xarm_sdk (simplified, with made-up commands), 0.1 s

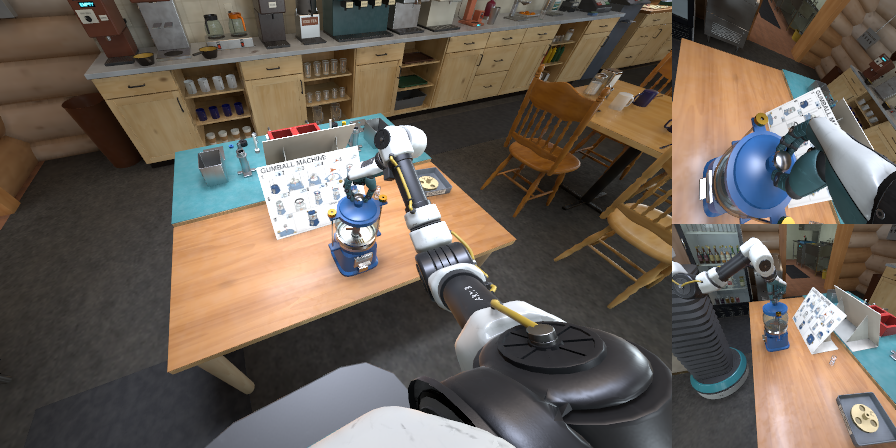R 558 -346 315, 0 -1 -100, 70 72 -1, 23, tips 14 28 124, 23 67 125, 6 66 125, -10 40 63, -22 40 56. Base. Head -25 48. Camera 64 -39 839, 61 -28 -75, -42 -91 0
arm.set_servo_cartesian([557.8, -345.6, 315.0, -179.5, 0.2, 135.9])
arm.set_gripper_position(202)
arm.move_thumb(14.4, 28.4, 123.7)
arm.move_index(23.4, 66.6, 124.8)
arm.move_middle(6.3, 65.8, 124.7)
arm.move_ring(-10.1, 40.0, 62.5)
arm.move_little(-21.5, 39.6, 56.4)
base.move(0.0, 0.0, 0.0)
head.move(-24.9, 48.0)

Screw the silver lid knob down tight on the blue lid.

arm.set_servo_cartesian([557.5, -343.8, 315.1, -179.6, 0.3, 105.7])
arm.set_gripper_position(70)
arm.move_thumb(18.3, 54.5, 114.2)
arm.move_index(21.7, 52.5, 120.7)
arm.move_middle(5.6, 50.4, 118.7)
arm.move_ring(-10.1, 40.0, 59.8)
arm.move_little(-20.5, 40.6, 54.7)
base.move(-0.1, 0.0, 0.0)
head.move(-24.8, 48.1)
